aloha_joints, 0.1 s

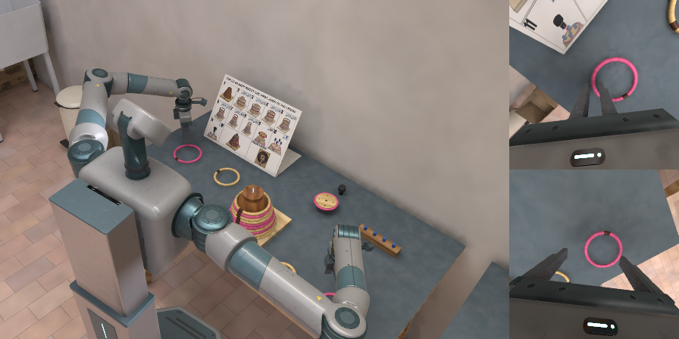R joints 92 104 -102 131 -97 82 -102, 312 -537 76, 0 1 -100, -77 -63 -1, 128. L joints 94 47 -110 85 -86 73 -6, 664 361 45, 0 0 -100, -69 -72 0, 22. Torso joints 679. Base. Camera -625 -791 1410, 64 39 -67, 55 -83 4
[1.633, 0.819, -1.923, 1.490, -1.502, 1.266, -0.108, 0.17, 1.603, 1.814, -1.787, 2.283, -1.692, 1.426, -1.779, 1.00, 0.679, 0.000, 0.000, 0.000]

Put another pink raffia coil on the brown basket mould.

[1.630, 0.817, -1.924, 1.486, -1.503, 1.264, -0.109, 0.17, 1.570, 1.860, -1.860, 2.256, -1.757, 1.348, -1.830, 1.00, 0.680, 0.000, 0.000, 0.000]
